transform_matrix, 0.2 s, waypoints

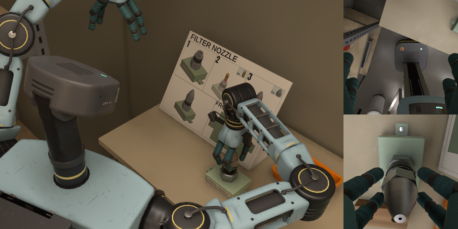R 484 -199 105, 0 0 -100, 94 -33 0, 40, tips 19 -28 131, 19 28 131, -19 28 131, -19 -28 131. L 474 142 449, 0 0 -100, 0 -100 0, 112, tips 19 66 131, 19 -66 131, -19 -66 131, -19 66 131. Base. Camera -373 -413 992, 70 33 -64, 43 -90 0
right matrix: 0.329 0.944 -0.001 0.484 0.944 -0.329 0.002 -0.199 0.001 -0.002 -1.000 0.105; gripper: 0.040; thumb: 0.019 -0.028 0.131; index: 0.019 0.028 0.131; middle: -0.019 0.028 0.131; ring: -0.019 -0.028 0.131
left matrix: 1.000 0.001 -0.001 0.474 0.001 -1.000 0.000 0.142 -0.001 0.000 -1.000 0.449; gripper: 0.112; thumb: 0.019 0.066 0.131; index: 0.019 -0.066 0.131; middle: -0.019 -0.066 0.131; ring: -0.019 0.066 0.131
base: 0.000 0.000 0.000

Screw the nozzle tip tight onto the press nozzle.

right matrix: -0.247 0.969 -0.003 0.484 0.969 0.247 0.001 -0.199 0.002 -0.003 -1.000 0.104; gripper: 0.030; thumb: 0.019 -0.022 0.131; index: 0.019 0.023 0.131; middle: -0.019 0.023 0.131; ring: -0.019 -0.023 0.131
left matrix: 1.000 0.001 -0.002 0.474 0.001 -1.000 0.001 0.142 -0.002 -0.001 -1.000 0.448
